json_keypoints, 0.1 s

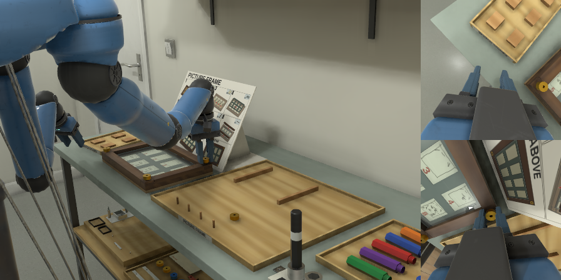R 611 102 907, 0 0 -100, 93 -37 0, 23. L 393 576 915, 49 29 -82, 51 -86 0, 46. Base. Camera -360 -1065 1470, 62 72 -31, 75 -66 -5
{"right": {"points": [611.0, 101.3, 1026.8, 591.1, 109.7, 906.8, 631.5, 93.7, 906.8]}, "left": {"points": [334.6, 541.5, 1013.9, 410.0, 547.7, 915.0, 376.4, 604.8, 915.2]}, "base": [0.0, 0.0, 0.000]}

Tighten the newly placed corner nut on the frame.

{"right": {"points": [610.8, 99.8, 1026.4, 603.7, 107.2, 906.5, 617.9, 92.4, 906.4]}, "left": {"points": [334.6, 540.9, 1014.3, 410.0, 547.2, 915.4, 376.4, 604.3, 915.6]}, "base": [0.0, 0.1, 0.000]}
